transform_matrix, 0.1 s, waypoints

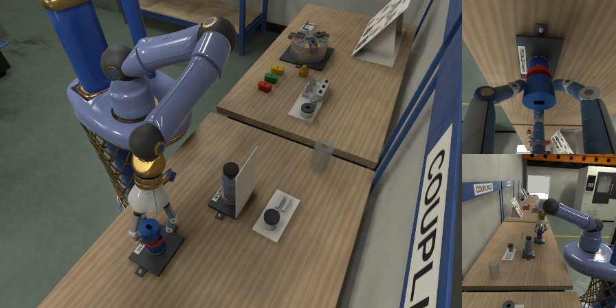R 460 -246 109, 11 -32 -94, 97 -19 17, 46, tips 0 -33 146, 29 17 146, -24 14 146. Base. Camera 843 -350 783, -45 48 -75, 74 68 -1
matrix: 0.230 0.967 0.107 0.460 0.928 -0.185 -0.324 -0.246 -0.293 0.173 -0.940 0.109; gripper: 0.046; thumb: 0.000 -0.033 0.146; index: 0.029 0.017 0.146; middle: -0.024 0.014 0.146
base: 0.000 0.000 0.000

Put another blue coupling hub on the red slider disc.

matrix: 0.242 0.966 0.097 0.460 0.926 -0.200 -0.319 -0.246 -0.289 0.167 -0.943 0.105; gripper: 0.032; thumb: 0.000 -0.024 0.144; index: 0.018 0.010 0.142; middle: -0.014 0.008 0.142
base: 0.000 -0.001 0.000
